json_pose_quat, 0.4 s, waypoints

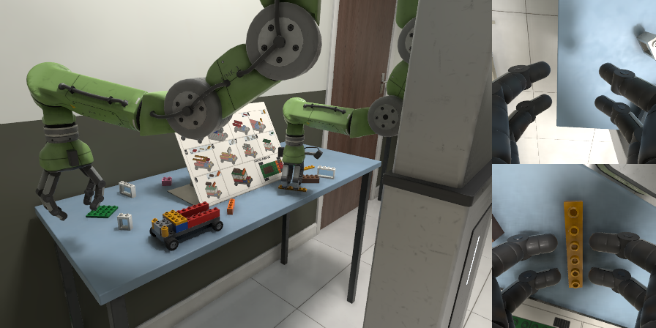R 366 -211 10, 0 0 -100, -46 89 0, 26, tips 18 -21 131, 18 21 131, -18 21 131, -18 -21 131. L 468 424 112, 0 0 -100, 5 -100 0, 45, tips 19 31 147, 18 -30 147, -18 -31 147, -18 30 147. Base. Camera -237 587 413, 69 -66 -31, -69 -72 0
{"right": {"position": [0.366, -0.211, 0.010], "rotation": [0.000, 0.239, -0.971, 0.001], "gripper": 0.026, "thumb": [0.018, -0.021, 0.131], "index": [0.018, 0.021, 0.131], "middle": [-0.018, 0.021, 0.131], "ring": [-0.018, -0.021, 0.131]}, "left": {"position": [0.468, 0.424, 0.112], "rotation": [0.001, -1.000, -0.024, 0.001], "gripper": 0.045, "thumb": [0.019, 0.031, 0.147], "index": [0.018, -0.030, 0.147], "middle": [-0.018, -0.031, 0.147], "ring": [-0.018, 0.030, 0.147]}, "base": [0.000, 0.000, 0.000]}

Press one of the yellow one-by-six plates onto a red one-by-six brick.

{"right": {"position": [0.366, -0.210, -0.005], "gripper": 0.025, "thumb": [0.018, -0.020, 0.131], "index": [0.018, 0.020, 0.131], "ring": [-0.018, -0.020, 0.131]}, "left": {"gripper": 0.046, "index": [0.018, -0.031, 0.147]}}
